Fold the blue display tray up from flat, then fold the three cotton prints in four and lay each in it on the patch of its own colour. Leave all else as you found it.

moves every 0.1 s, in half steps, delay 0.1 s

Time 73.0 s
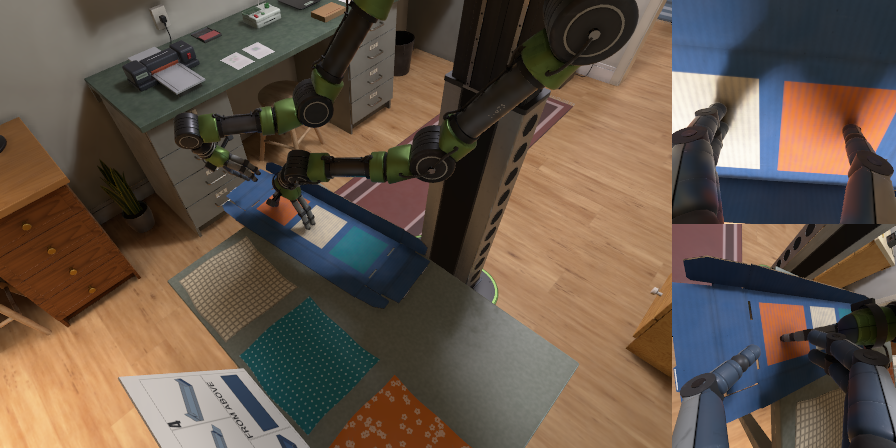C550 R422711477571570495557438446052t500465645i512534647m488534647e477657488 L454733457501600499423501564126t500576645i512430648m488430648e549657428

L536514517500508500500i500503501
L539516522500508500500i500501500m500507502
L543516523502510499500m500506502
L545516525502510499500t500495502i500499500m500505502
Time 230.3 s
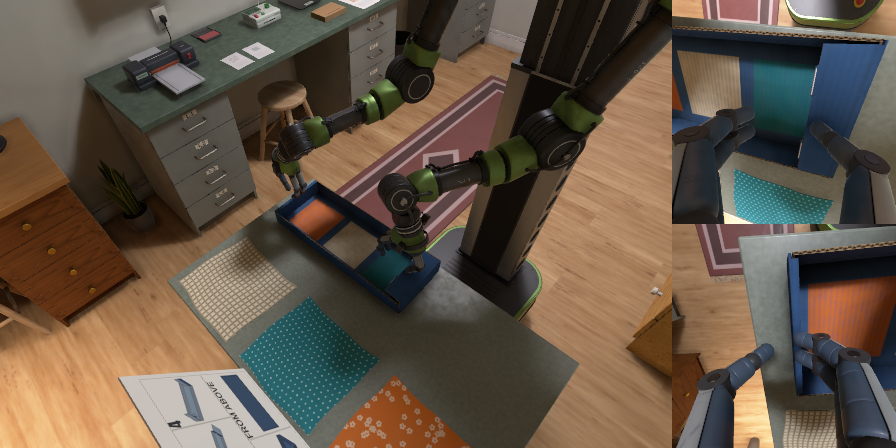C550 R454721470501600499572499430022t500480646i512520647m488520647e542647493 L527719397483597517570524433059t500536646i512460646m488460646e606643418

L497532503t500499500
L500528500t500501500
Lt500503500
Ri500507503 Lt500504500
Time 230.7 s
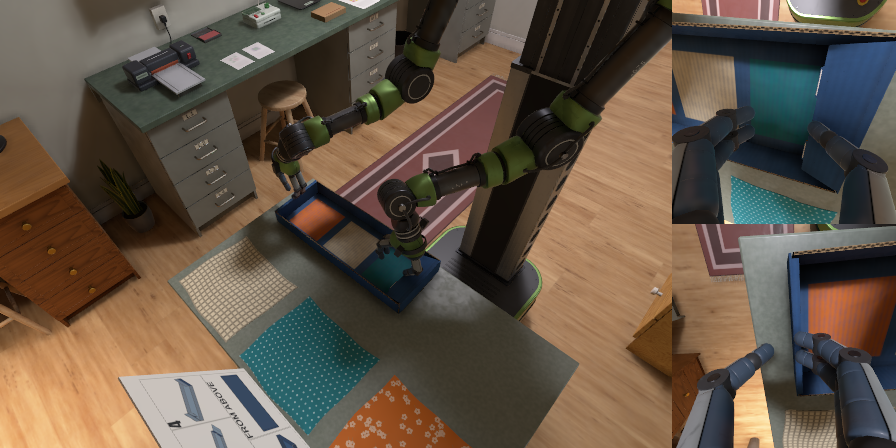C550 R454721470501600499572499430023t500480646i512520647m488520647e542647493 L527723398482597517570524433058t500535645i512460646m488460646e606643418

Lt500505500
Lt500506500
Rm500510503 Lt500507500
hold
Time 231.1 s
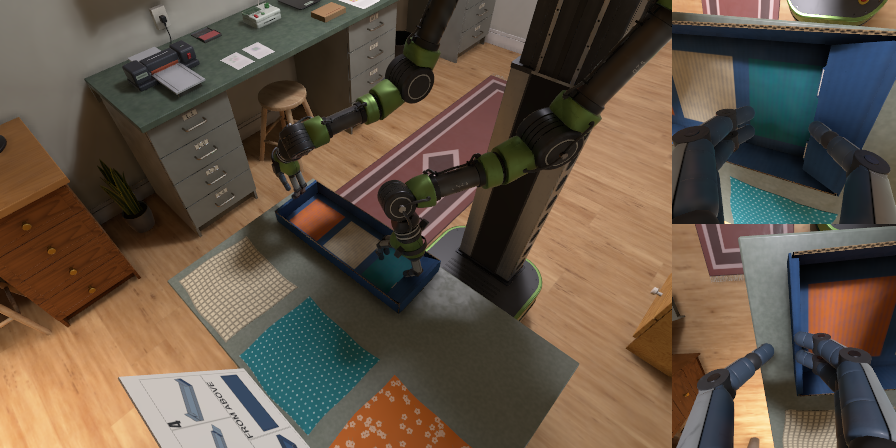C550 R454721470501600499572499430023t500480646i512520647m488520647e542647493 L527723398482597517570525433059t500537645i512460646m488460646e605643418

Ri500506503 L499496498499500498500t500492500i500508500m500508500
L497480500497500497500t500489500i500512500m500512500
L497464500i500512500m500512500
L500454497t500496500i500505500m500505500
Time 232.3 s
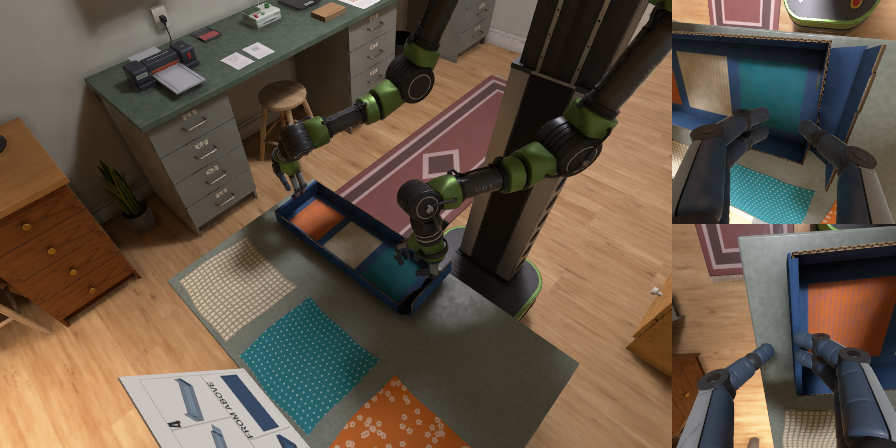C550 R454721469501600499572499430022t500480646i512519646m488519646e542647493 L537714388479595521569530434033t500525645i512476646m488475647e618648416

L526518472506500508500
L515512484
hold
hold
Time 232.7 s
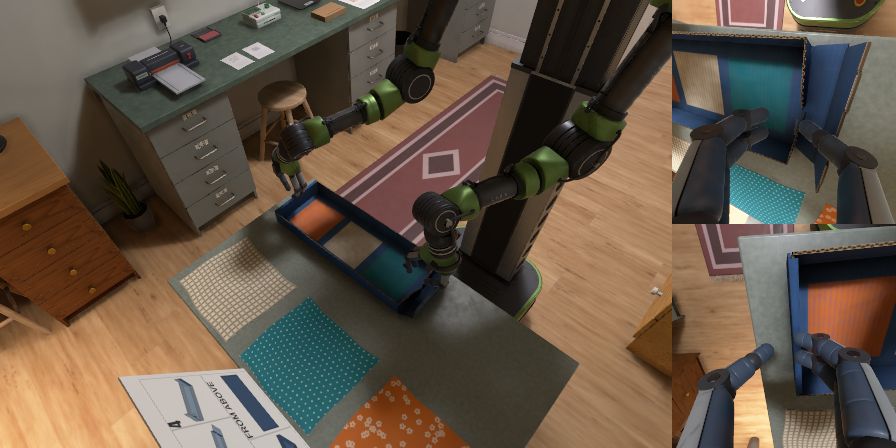C550 R454721469500600499572499430022t500480646i512519646m488519647e542647493 L541716384475594524567534435033t500526645i512476646m488475647e621649416

hold
hold
L496482501497500497500
L494464502495500494500
L502454496495500494500
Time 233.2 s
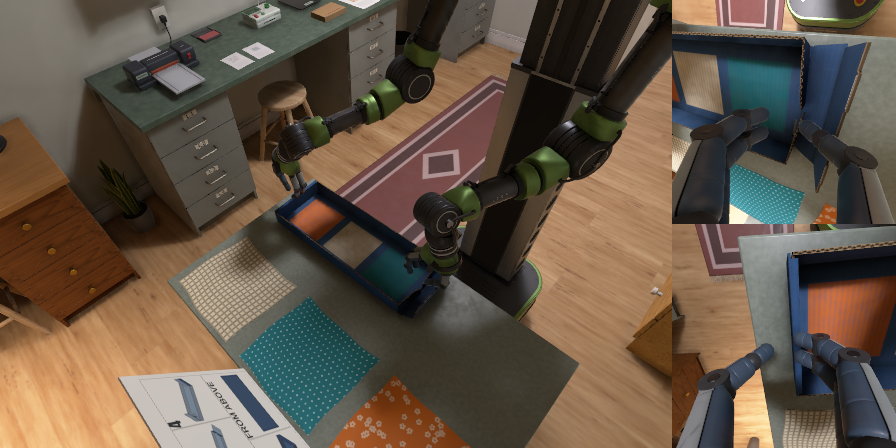C550 R454721469500600499572499430022t500480646i512519646m488519647e542647493 L541715384476594523568533434033t500526646i512476646m488475647e621649416

L512456487495500494500
L531470468499500498500
L545484454503500503500
L559502442509500508500
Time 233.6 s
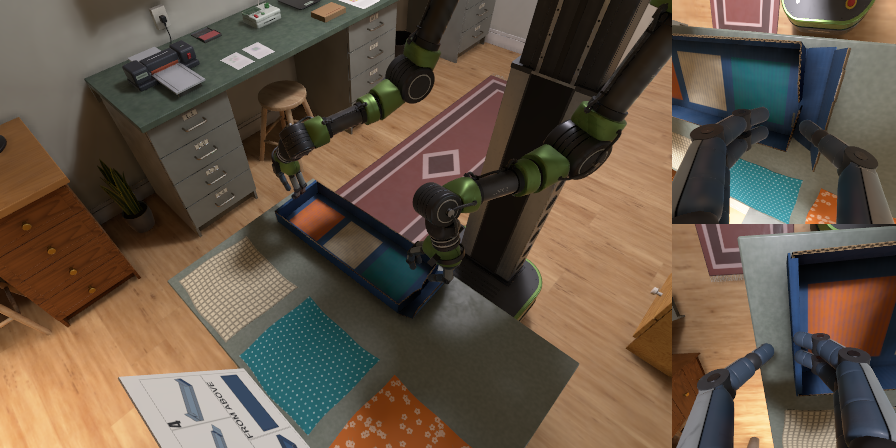C550 R454721470501600499572499430022t500480646i512519647m488519647e542647493 L543708382478595521568530434033t500526646i512476646m488475647e623649416

L565514437512500511500
Rm500511503 L562528440513500512500
L555538448512500514500
Ri500507503 L537548463509500511500
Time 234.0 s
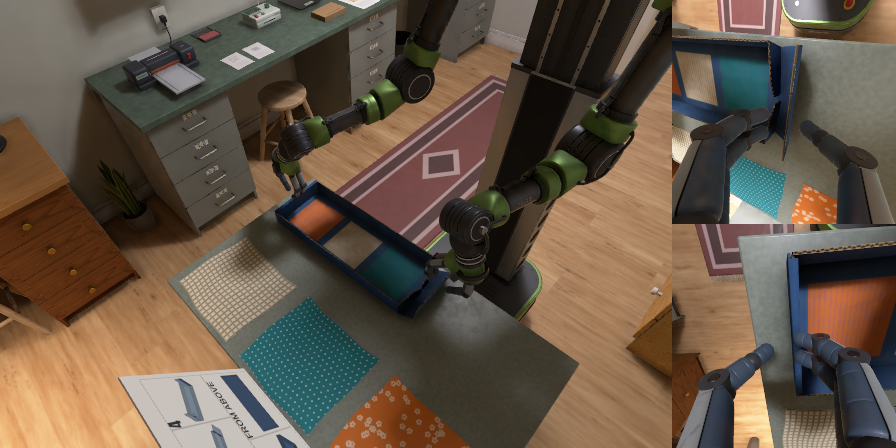C550 R454721469500600499572499430022t500480646i512519646m488519647e542647493 L553711372472592527566539436033t500526646i512476646m488475647e630651415

L523554478506500508500
L506550492
L498544501
L494528505
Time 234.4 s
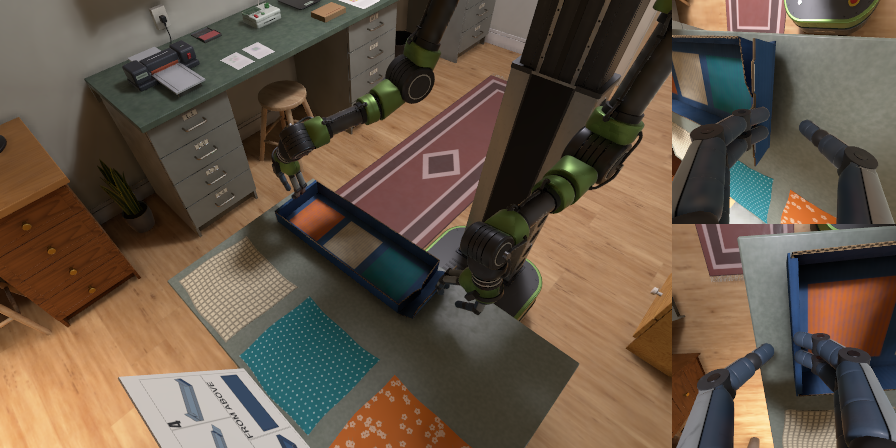C550 R454721469501600499572499430022t500480646i512519646m488519646e542647493 L557719368468590531564544437033t500526646i512476646m488475647e631651414

hold
L497506503
hold
hold
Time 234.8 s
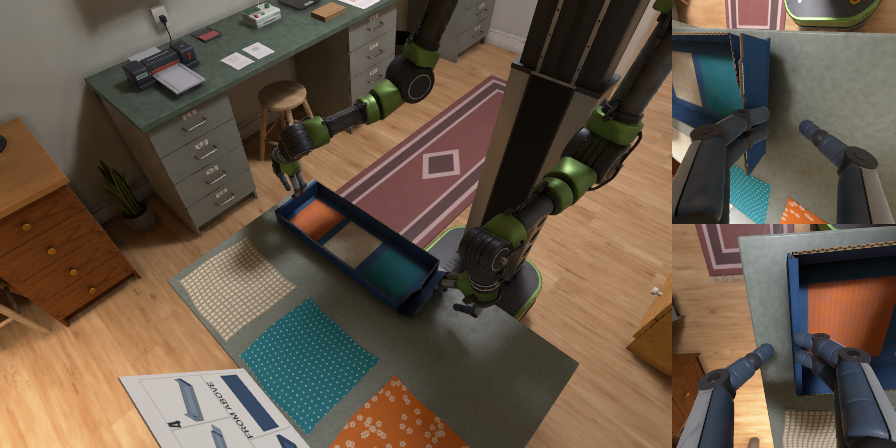C550 R454721469501600499572499430022t500480646i512519646m488519646e542647493 L557721369468590531564544437033t500526646i512476646m488475647e631651414

L490502506
L485500513
L479496518
L477490522
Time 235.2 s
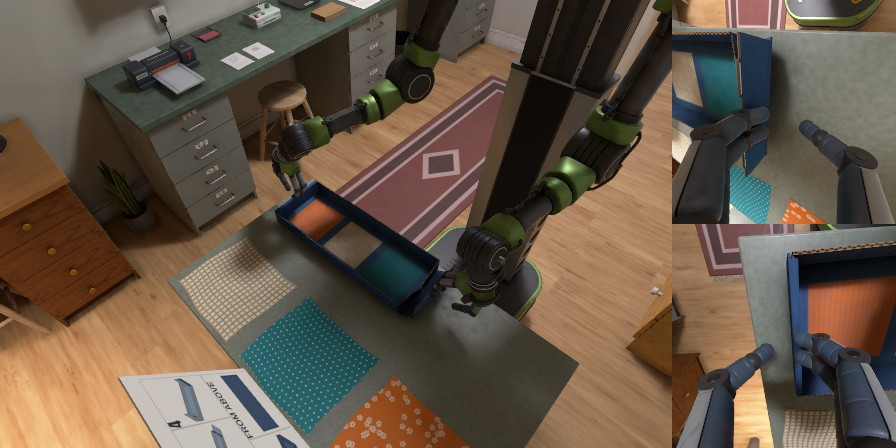C550 R454721469501600499572499430022t500480646i512519646m488519646e542647493 L555721371468590531564544437033t500526646i512476646m488475647e630651414

Rm500512504 L473486523499500498500i500499500
L472484526497500497500
Ri500508504 L471484527
L469488529
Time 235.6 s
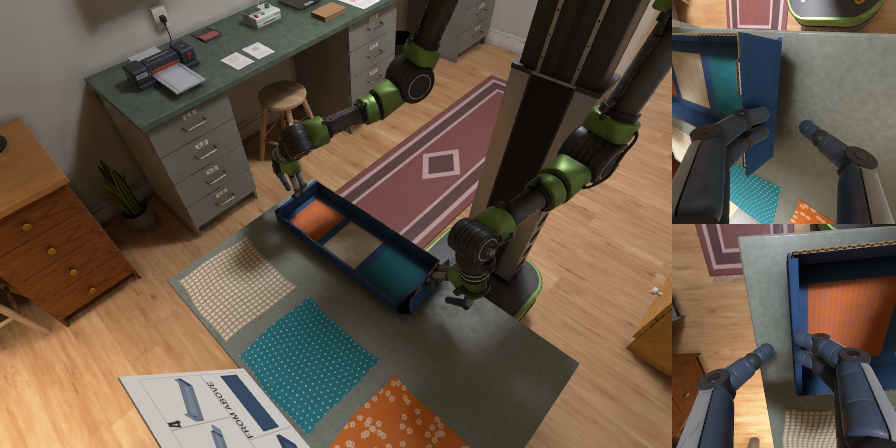C550 R454721470500600499572499430022t500480646i512519647m488519647e542647493 L551718375469590529565543437033t500526646i512475646m488475647e629651415

L469492529499500498500
L466496528497500497500
Ri500507503 L466498528496500495500
L468500527496500495500i500499501
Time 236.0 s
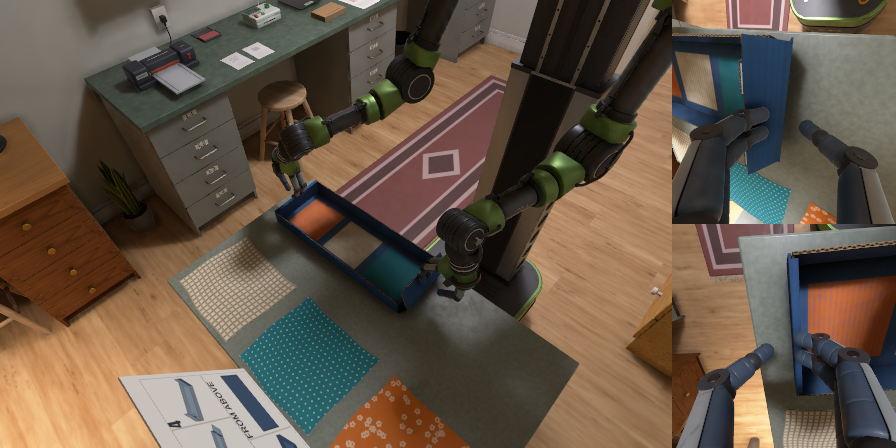C550 R454721470501600499572499430022t500480646i512519647m488519647e542647493 L547718379470591528565541436033t500526646i512475646m488476647e626650415

L469506529496500495500m500499500
L471510527496500495500
L472514526496500495500
L474516522496500495500
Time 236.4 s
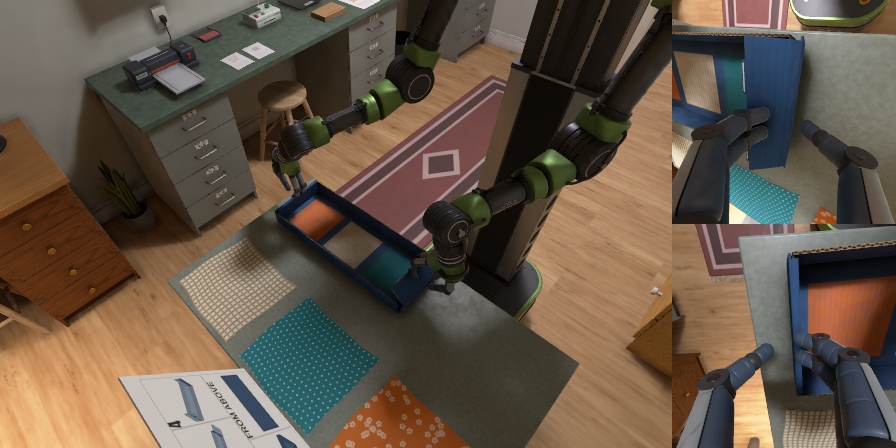C550 R454721470501600499572499430022t500480646i512519647m488519647e542647493 L542719383473593526566538436033t500526646i512476647m488475647e623649415

Rm500511503 L477518519i500498500
L482520516
L486520512497500497500i500497500
L489520509497500497500
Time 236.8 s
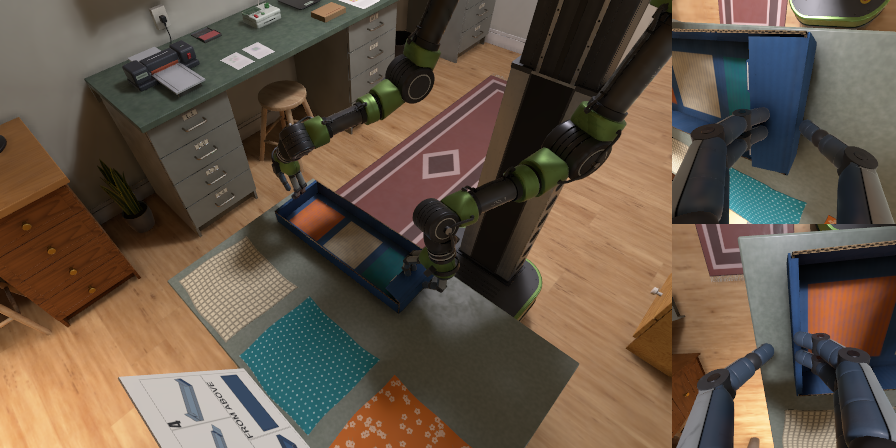C550 R454721470501600499572499430022t500480646i512519647m488519647e542647493 L539721386474593525567536435033t500526646i512476646m488475646e620649416

L492518506497500497500
L494516505
Li500501500
hold
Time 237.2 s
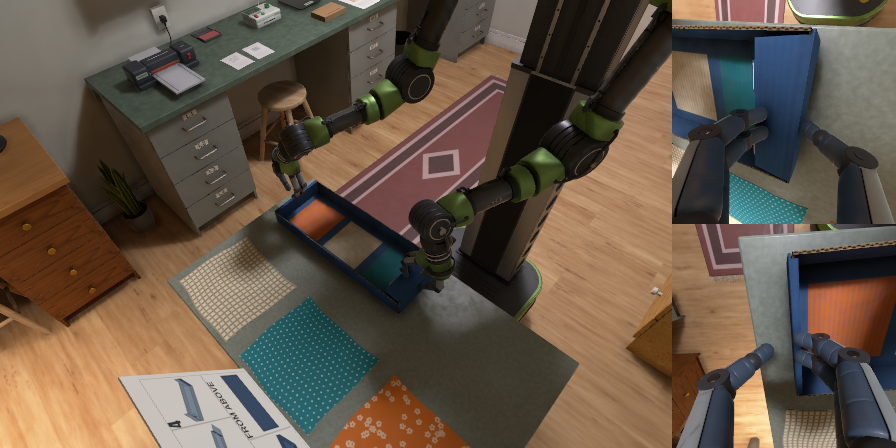C550 R454721469501600499572499430022t500480646i512519647m488519647e542647493 L539724386475594524567535435035t500526646i512474647m488475646e619648416

Lm500499501
hold
hold
Ri500508502 L497506503492500491500t500496499i500503500m500502500
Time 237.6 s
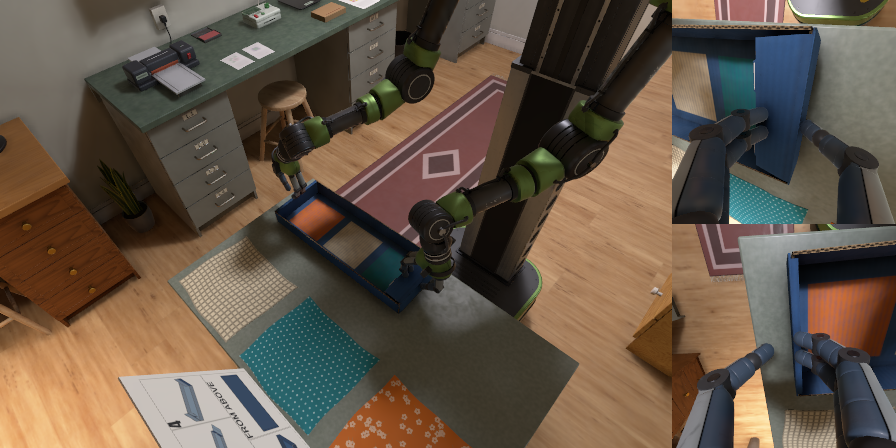C550 R454721469501600499572499430022t500480646i512519647m488519647e542647493 L539724386475594524567535435035t500527646i512475646m488475647e619648416

L497510503483500483500t500487496i500509498m500509498
L497514503476500475500t500479492i500515495m500516495
L495516504475500474500i500515495
L492518506475500474500t500486496i500508498m500509498
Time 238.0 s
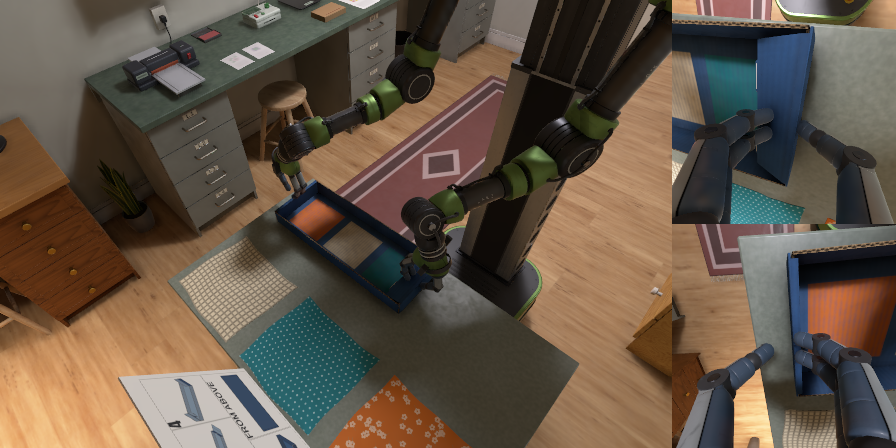C550 R454721469500600499572499430022t500480646i512519646m488519646e542647493 L539725386485598514570521432020t500520643i512483644m488483644e614646416

L491520508476500475500t500491498i500502500m500503499
L491522508479500478500t500495500i500498502m500499501
L491526508484500482500t500498501i500496502m500497502
Rm500512504 L494522505490500488500t500499501
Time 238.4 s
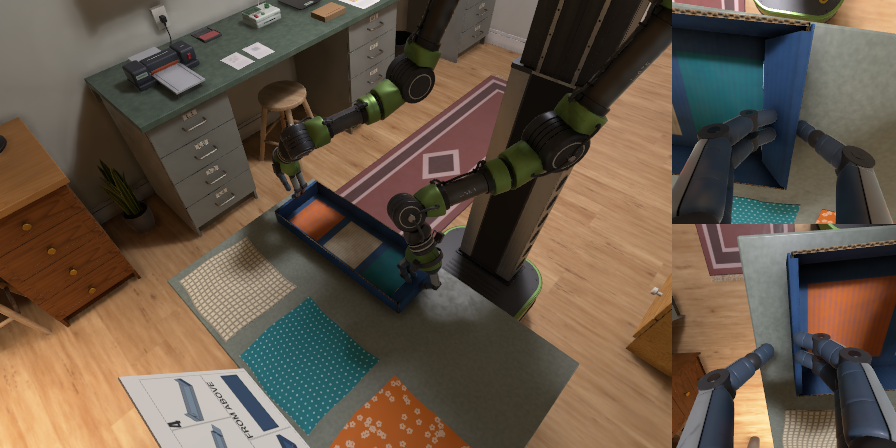C550 R454721469500600499572499430022t500480646i512519646m488519646e542647493 L539728386498600502572503430023t500522645i512482645m488482645e606643417

Ri500508504 Lt500499500i500497501m500498501
Lm500498500
Lt500498499i500498500
Ri500507504 L498506501t500499500i500498501
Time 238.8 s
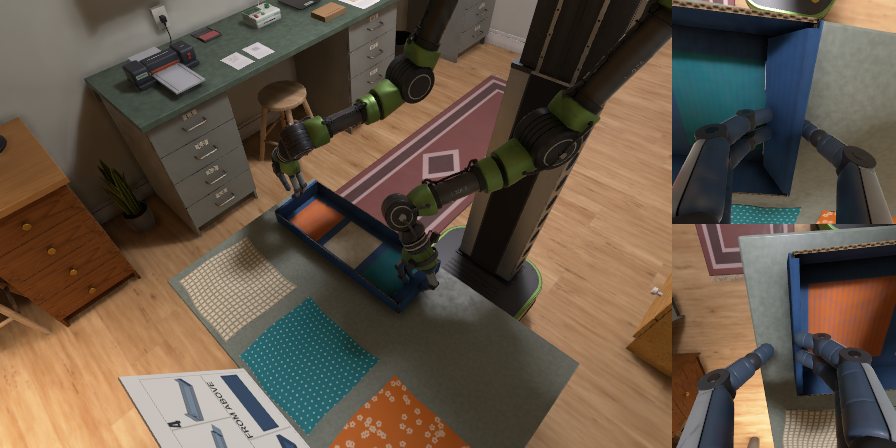C550 R454721470500600499572499430023t500480646i512520647m488520647e542647493 L538729386500600500572500430027t500523645i512479646m488479646e604641417

Ri500506503 Lm500499500
Rm500510503 Lt500498500
L500506500t500490497i500507498m500506499
L502510496t500480493i500515495m500514496
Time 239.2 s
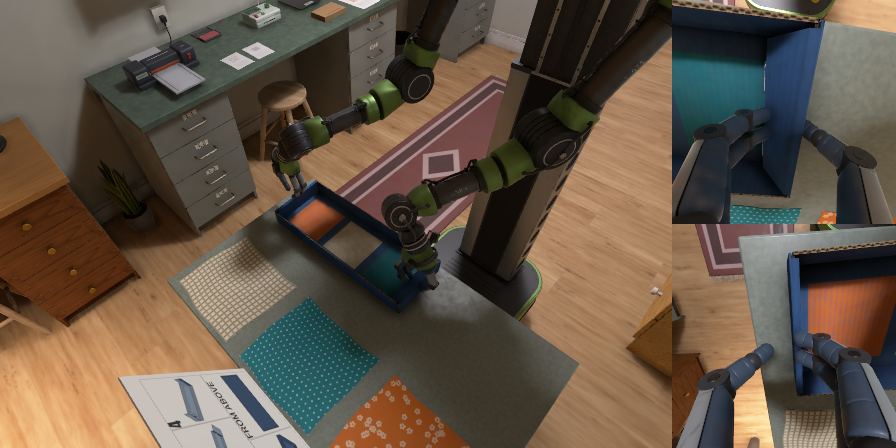C550 R454721470501600499572499430023t500480646i512520647m488520647e542647493 L538729387500600500572500430028t500524645i512478646m488479646e604641417

L505512493t500477490i500518493m500517494
L505512493501500502500t500477491i500516494m500516495
L502510496504500505500t500479491i500513495m500513495
L503510497504500505500i500513495m500514495
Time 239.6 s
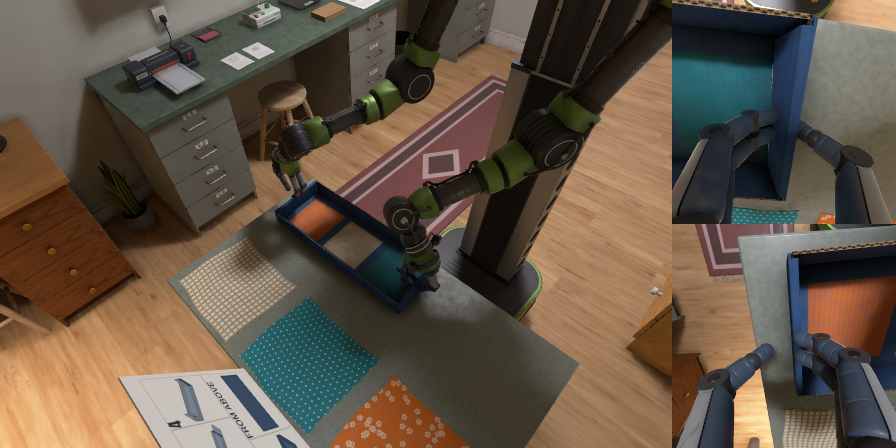C550 R454721469500600499572499430022t500480646i512519646m488519646e542647493 L539730386499600500572501430015t500517643i512485644m488485644e605642417

L503510497505500503500t500480492i500514495m500515495
Ri500506503 Lt500479491i500515494
Li500516494m500517494
L502510499t500479490i500517493m500518493
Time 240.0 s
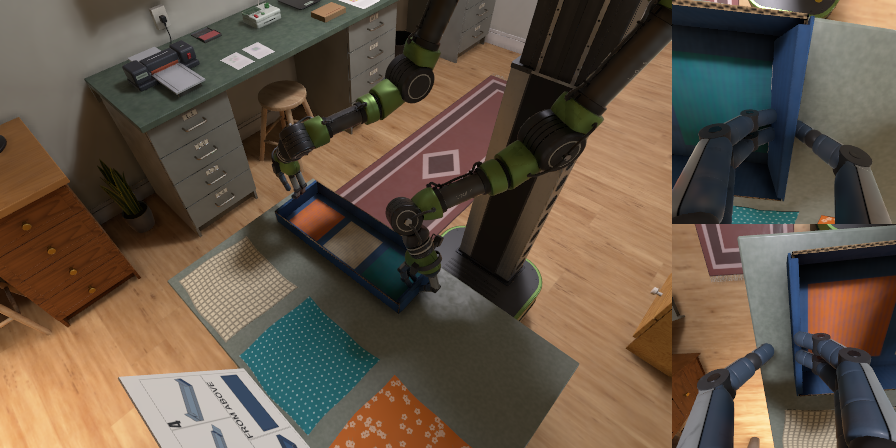C550 R454721469500600499572499430022t500480646i512519646m488519646e542647493 L540730385497600503572504430014t500516642i512485644m488485645e606643416

hold
Rm500510504 Lt500478489i500518492m500519492
hold
hold
hold
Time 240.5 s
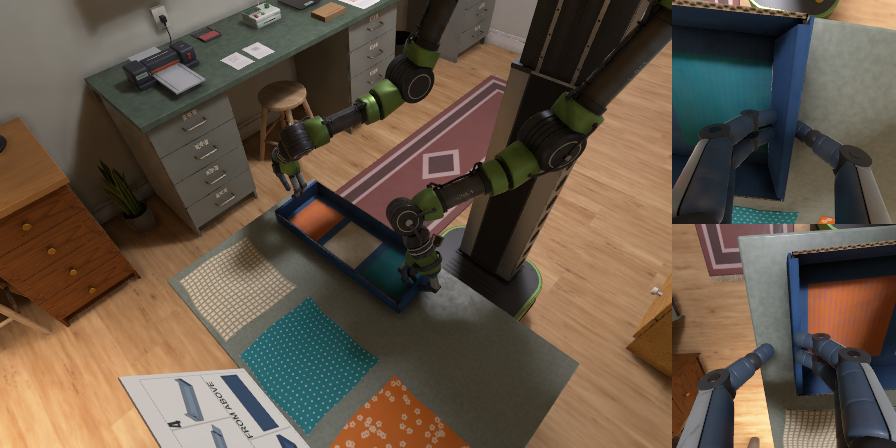C550 R454721469500600499572499430022t500480646i512519647m488519647e542647493 L540730385497600503572504430014t500516642i512485644m488485644e606643416

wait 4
Rm500510503
hold
hold
L502508499501500502500
L502508499506500508500t500479490i500518492
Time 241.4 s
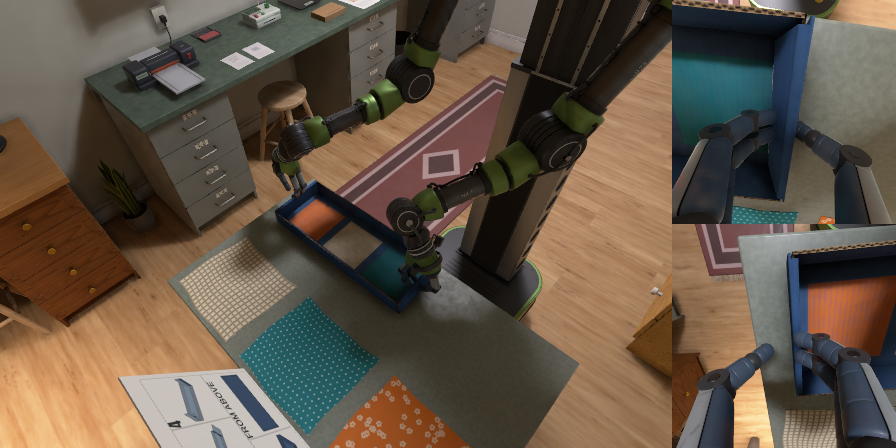C550 R454721469500600499572499430022t500480646i512519647m488519647e542647493 L540730385497600503572505430013t500515642i512485644m488485644e606643416

L503508497513500512500
L505506496518500519500
L505506493520500520500
L505506496520500520500
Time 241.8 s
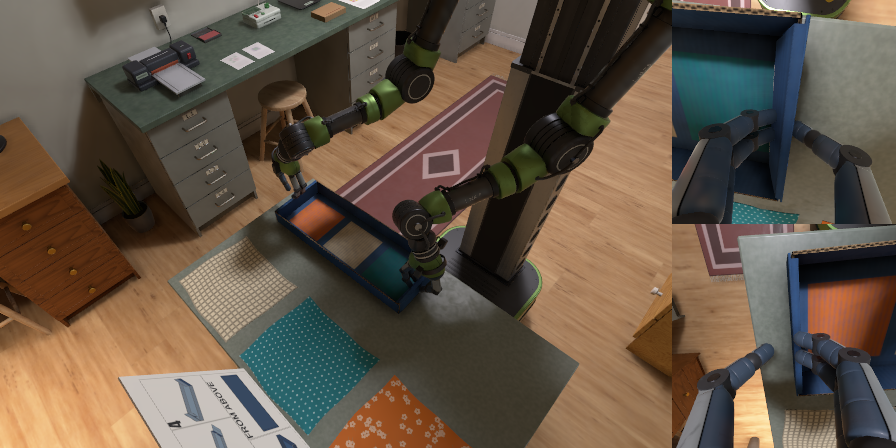C550 R454721469500600499572499430022t500480646i512519647m488519647e542647493 L540730385488599511571516431013t500514641i512485644m488484645e612645416

L505504496518500519500t500481492i500520491m500520491
L503504497518500519500
L502504496516500515500
L500502497513500512500t500483494i500521490m500522490
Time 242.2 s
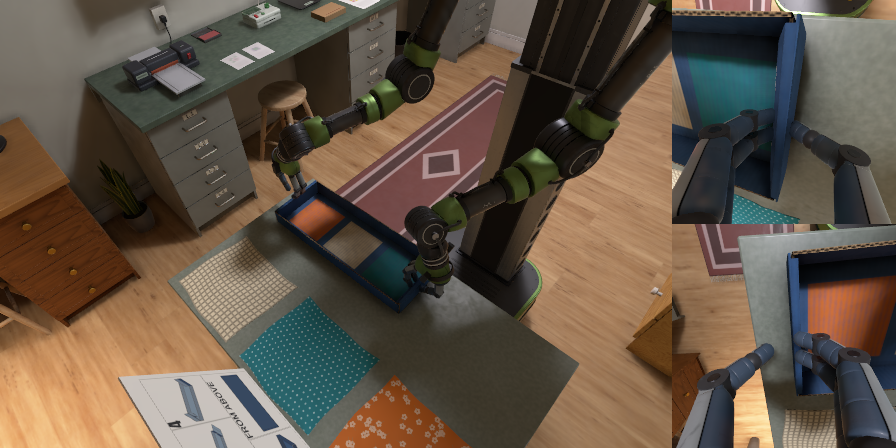C550 R454721469501600499572499430022t500480646i512519647m488519647e542647493 L541730385479595521568530433012t500512641i512484645m488484645e617647415

hold
L500502500
Lt500485494i500523489m500523488
hold
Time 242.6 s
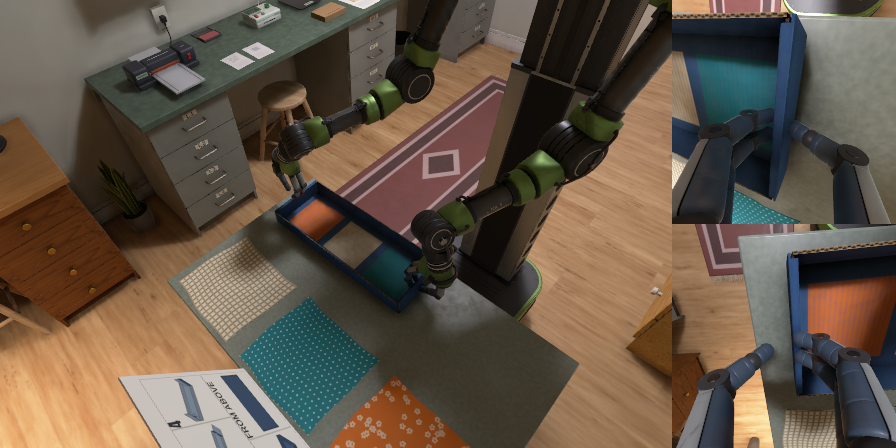C550 R454721469501600499572499430022t500480646i512519647m488519647e542647493 L541730384476594524568534434012t500512641i512483645m488483646e618648415

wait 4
L502504499509500511500
L503504497520500520500t500486495m500524488
L502504496527500529500
L502504496530500529500
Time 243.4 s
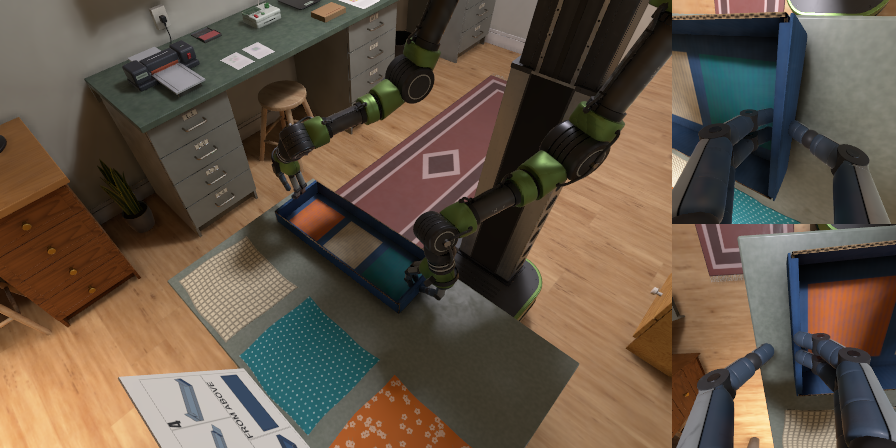C550 R454721469501600499572499430022t500480646i512519647m488519647e542647493 L541730384469590530565544437011t500512641i512483646m488483646e621649414

L502504496522500523500
Lt500488496i500524487
hold
Lt500489497m500525486
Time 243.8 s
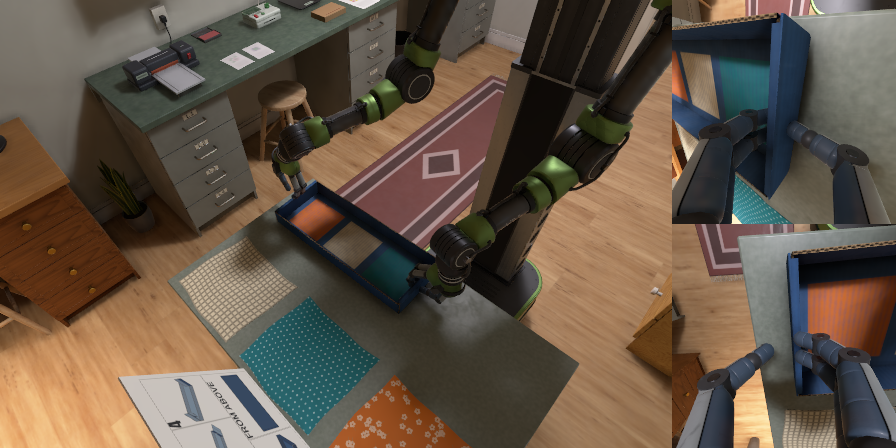C550 R454721469500600499572499430022t500480646i512519647m488519647e542647493 L541730384461584538560555441011t500511640i512483646m488483646e624649413

Rm500509503
hold
L498502501
hold
Lt500490498i500525486m500526486
hold
L497502503t500495499i500513494m500514494
L495502504499500498500t500500499i500499500m500499500
L492502506492500491500t500501500i500498500m500498500
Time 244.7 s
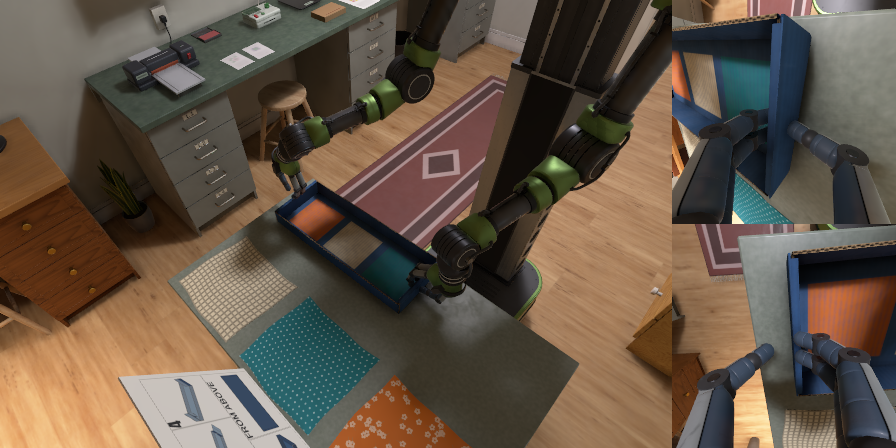C550 R454721469500600499572499430022t500480646i512519647m488519647e542647493 L541730384461584538560555442012t500512641i512483646m488483646e624649414

L489500509484500482500
L486502512476500475500
L486506512473500471500
Rm500510503 L486508512470500468500
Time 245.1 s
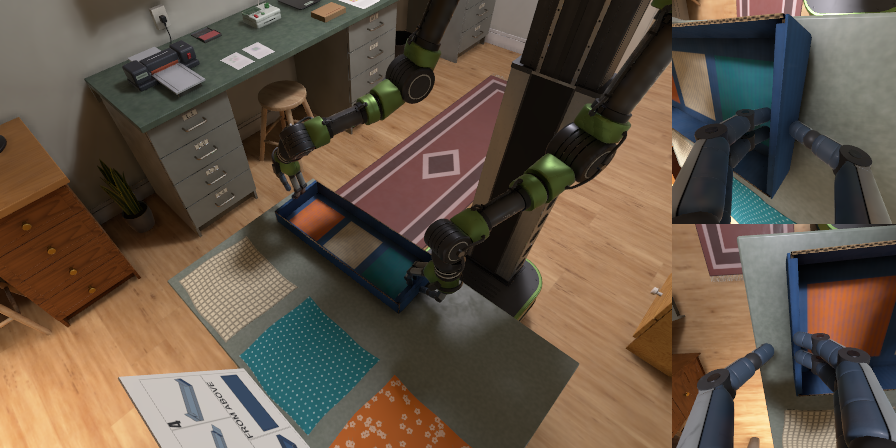C550 R454721469500600499572499430022t500480646i512519647m488519647e542647493 L540730385470591528565541436018t500514641i512479646m488479646e620648414

L486512512470500468500i500503500m500503500
L486514512470500468500
L488516510471500469500t500507504i500501500m500501500
Ri500507503 L489514509475500474500t500503503i500502499m500502499
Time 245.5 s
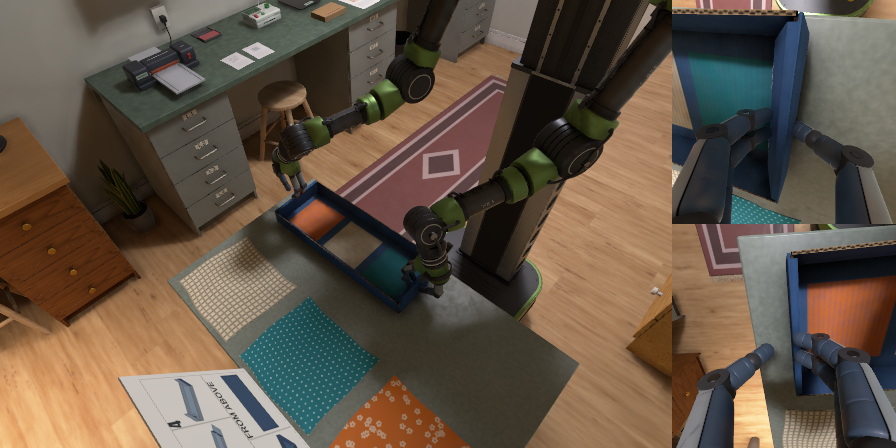C550 R454721469500600500572499430022t500480646i512519646m488519646e542647493 L540731385485598515570521432020t500517642i512480646m488480647e611645415

L492512506480500480500t500497500i500503499m500504499
Rm500510503 L495508504487500488500t500493498m500503499
Lt500494499i500501500
Lt500496499m500501500
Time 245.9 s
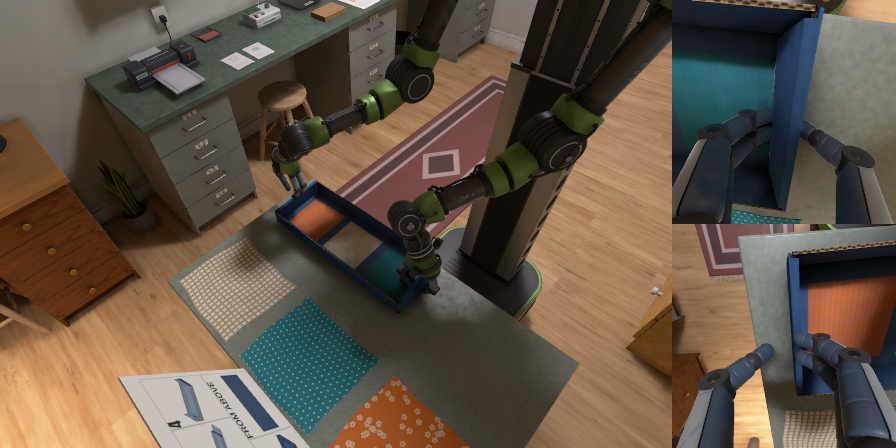C550 R454721469501600499572499430022t500480646i512519647m488520647e542647493 L539732386495600504572506431022t500521644i512482646m488482646e605642416

Lt500497499m500500501
Lt500498500i500499501m500499501
Lt500499500i500498501
Lt500496499i500500501m500501499
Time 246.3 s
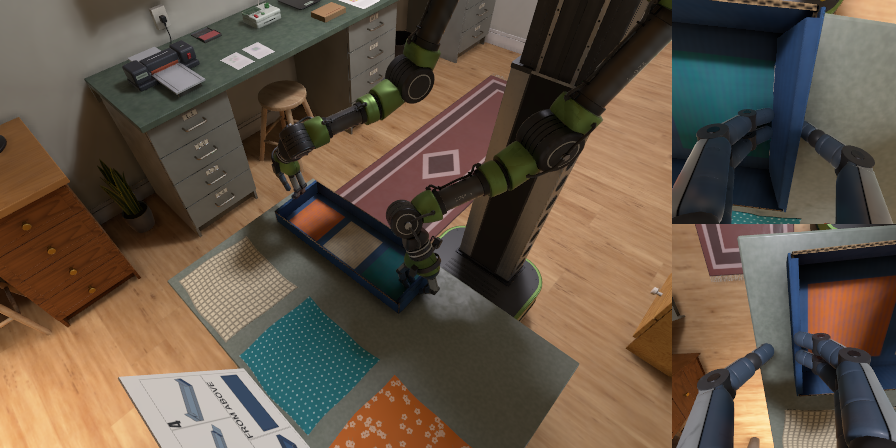C550 R454721469501600499572499430022t500480646i512519647m488519647e542647493 L539733386496600504572506431024t500521645i512481646m488481647e605642416

Rm500509503 L500502500t500486495i500506498m500507498
L502502499t500476489i500515495m500515495
L503502497t500471485i500520492m500520493
L502500496503500503500
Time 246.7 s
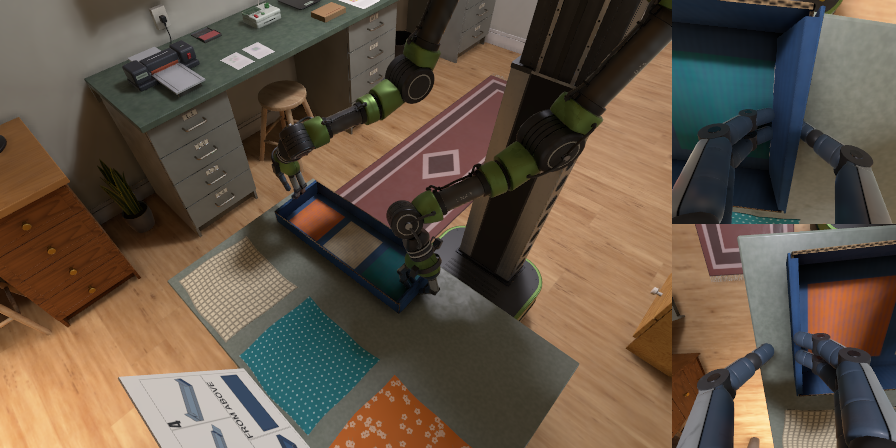C550 R454721469501600499572499430022t500480646i512519646m488519646e542647493 L539733386496600504572506431018t500517643i512482646m488482646e605642416

L502500496t500473486i500519492m500520492
L503500497504500505500
Li500518493
Lt500477487m500517493
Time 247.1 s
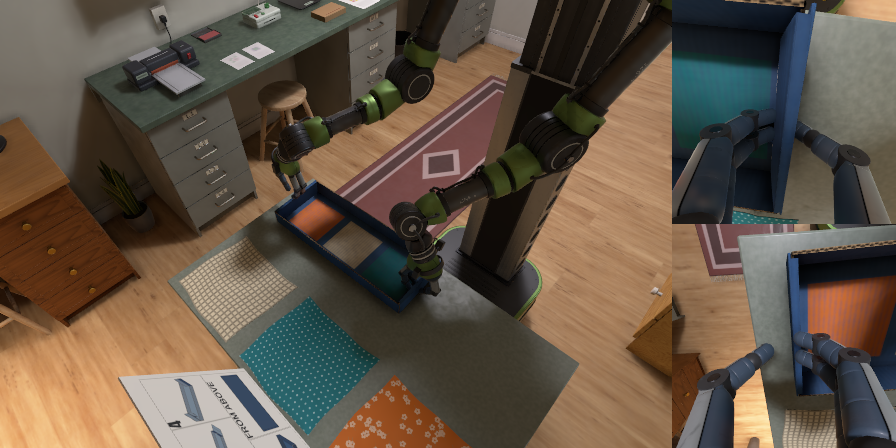C550 R454721469501600499572499430022t500480646i512519646m488519646e542647493 L540733385493600506572509431010t500513642i512486645m488486645e608643416

hold
hold
Lt500477488i500514495m500514495
hold
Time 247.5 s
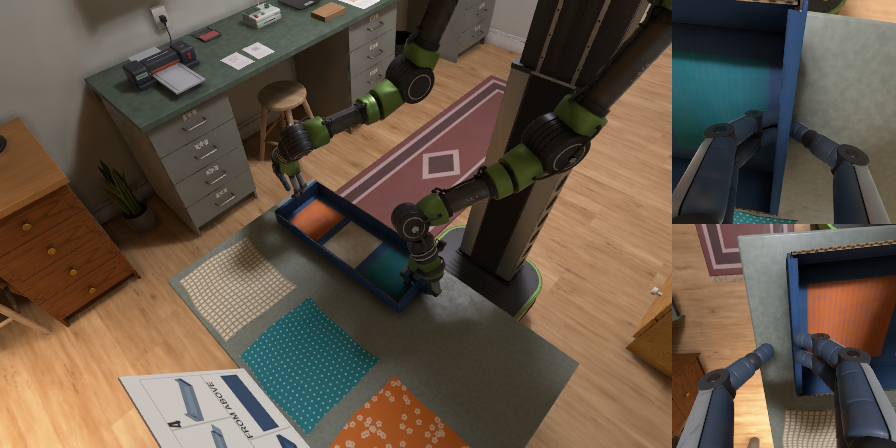C550 R454721469500600499572499430022t500480646i512519646m488519646e542647493 L541733385493600506572509431004t500511641i512490643m488490644e608644416

hold
hold
hold
Lt500478487i500511496
hold
Ri500508503
hold
hold
hold
hold
hold
Rm500510504 Lt500477486m500511496
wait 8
Ri500509504m500511504
hold
hold
Ri500509503 Lt500476485i500510497m500510497
Rm500511503
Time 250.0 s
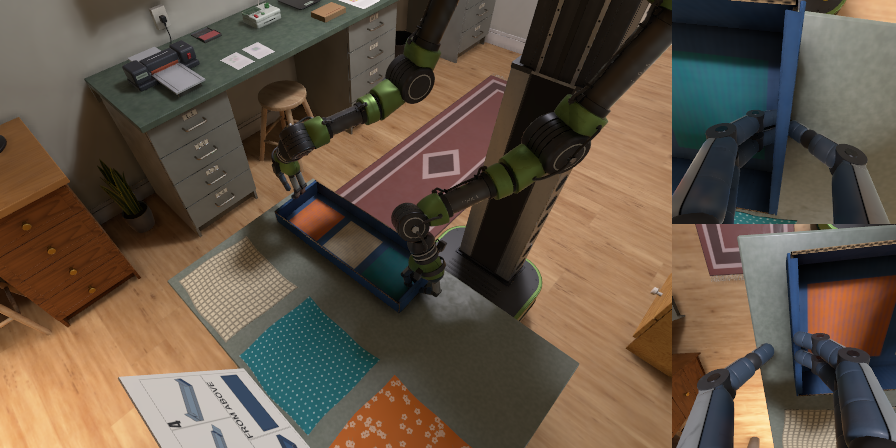C550 R454721469500600499572499430022t500480646i512519647m488519647e542647493 L541733385493600506572509431003t500511641i512490644m488490644e608644416

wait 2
L494498502499502498500t500487493i500505498m500505498
L496498501497502497500t500499500i500501500m500501500
L496498501496500495500t500501500i500499500m500499500
L497496503495500494500t500501500i500498500m500498500
L497480503495500494500t500500499
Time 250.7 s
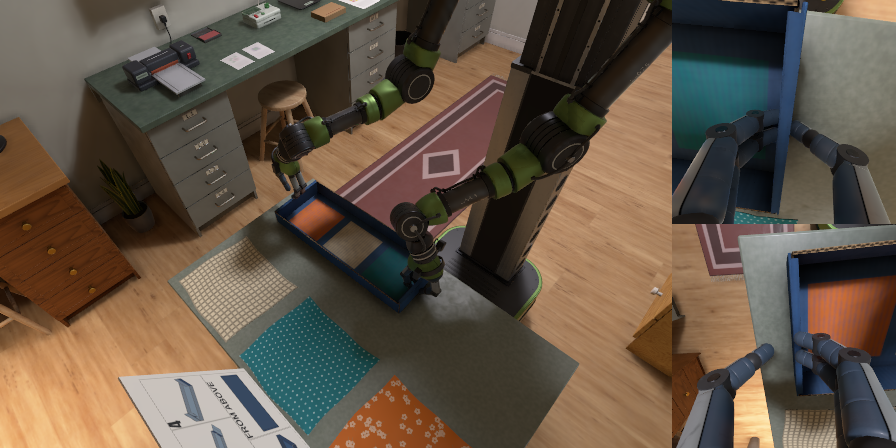C550 R454721469500600499572499430023t500480646i512520647m488520647e542647493 L540733385495600505572507430008t500514642i512489645m488489645e607643416

Rm500510503 L498462501495500494500
L497444500496500495500
L500438500496500495500
Rm500509503 L503442497496500495500t500498499
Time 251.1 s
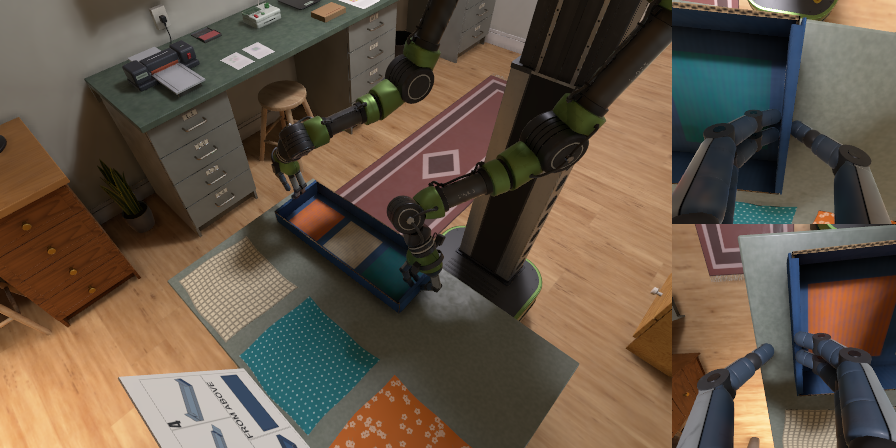C550 R454721469500600499572499430023t500480646i512520647m488520647e542647493 L540725385498600502572503430009t500514642i512488645m488488645e608644417

L506452495496500495500
L509468489t500499500i500497500m500497500
Ri500507503 L512486487t500503502i500495501m500495501
L512500487t500505504i500494502m500495502
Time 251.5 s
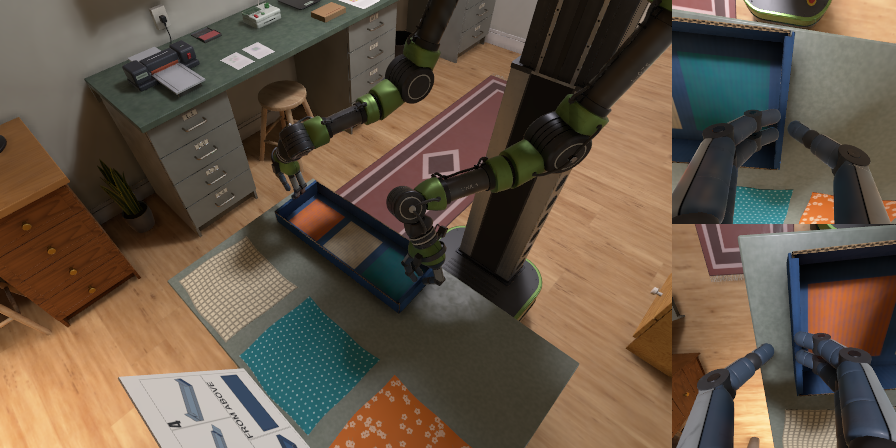C550 R454721469501600499572499430023t500480646i512520647m488520647e542647493 L542719383499600500572501430010t500513642i512486645m488486645e611645417

L508506491t500506504m500496502
Rm500508503 L503506495t500504502m500497501
hold
Lt500501500i500499500
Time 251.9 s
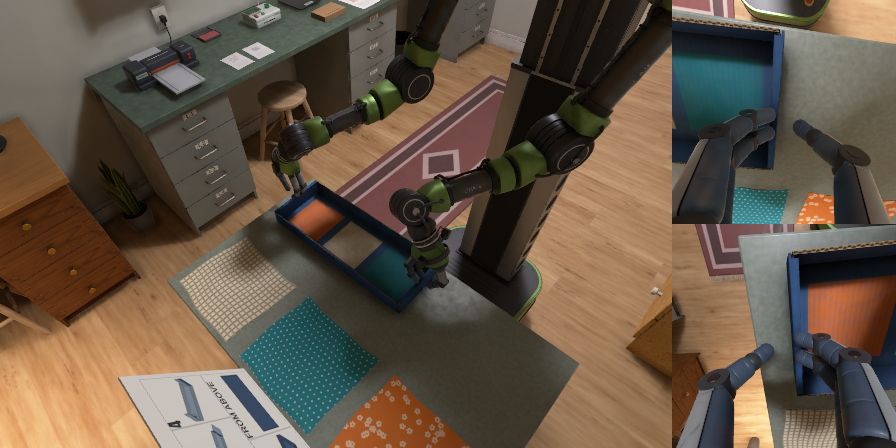C550 R454721469500600499572499430022t500480646i512520647m488520647e542647493 L543720382499600500572501430021t500519645i512482646m488481647e611645417

L498502501
Ri500507503
hold
L500506500t500501500
L502514499
Rm500508503 L500520497
L500520497
